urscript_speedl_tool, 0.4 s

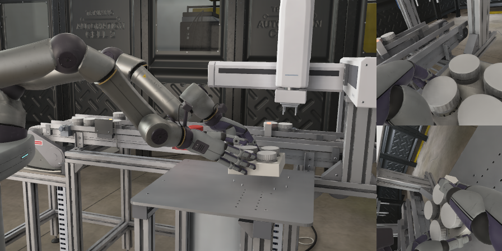R 119 236 1117, 50 -5 86, 74 55 -40, 35, tips 61 114 81, 33 159 106, 6 173 107, -23 164 102. L 178 319 1171, 26 93 -25, -76 4 -65, 96, tips 8 -3 138, 29 -123 134, 5 -108 137, -16 -100 134. Camera 378, 0 18 98, 100 -1 0

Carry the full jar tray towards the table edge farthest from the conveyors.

speedl(in_tool([0.008, -0.036, -0.155, 0.01, -0.02, 0.06]), a=5) # right
rq_move(208) # right
set_thumb([0.000, 0.000, 0.000]) # right
set_index([0.000, 0.000, 0.000]) # right
set_middle([0.000, -0.009, 0.005]) # right
set_ring([0.001, -0.004, 0.002]) # right
speedl(in_tool([0.041, 0.155, 0.003, -0.02, -0.04, -0.02]), a=5) # left
rq_move(60) # left
set_thumb([0.000, 0.000, 0.000]) # left
set_index([0.000, 0.000, 0.000]) # left
set_middle([0.000, 0.000, 0.000]) # left
set_ring([0.000, 0.000, 0.000]) # left
